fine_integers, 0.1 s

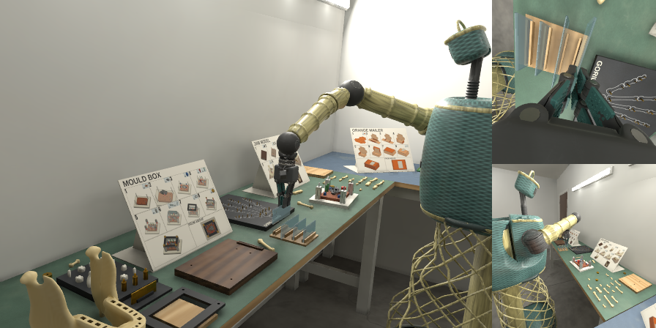R 674 402 981, 0 1 -100, 99 -17 0, 3. Base. Camera 244 1921 1487, 36 -91 -22, -93 -37 4
67395,40209,98120,-23982,-20167,-44,333,0,0,0

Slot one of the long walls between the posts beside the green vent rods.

67330,38792,102292,-23974,-20153,0,0,4,0,1
